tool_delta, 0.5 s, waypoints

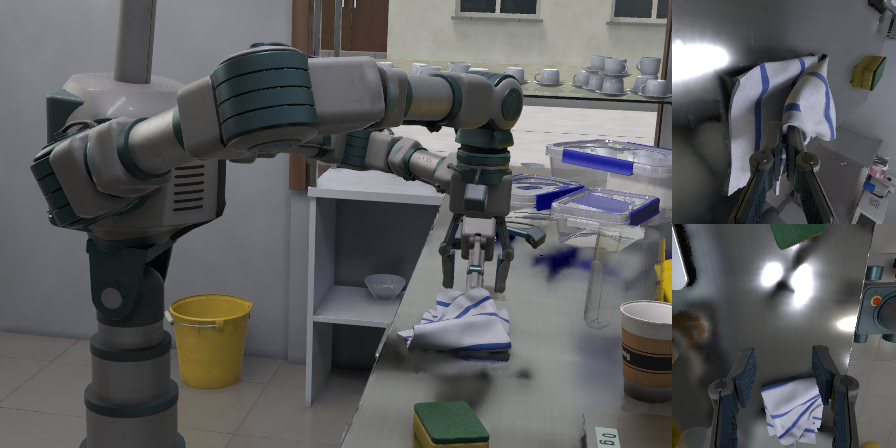R 181 345 1165, -1 100 0, -99 -1 17, 50. L 226 456 1451, -13 64 -75, -11 -76 -64, 3. Base. Camera 501, 1 24 97, 100 -3 0

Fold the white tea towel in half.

R502500500500500501500 L500502503500500500503 B500500500
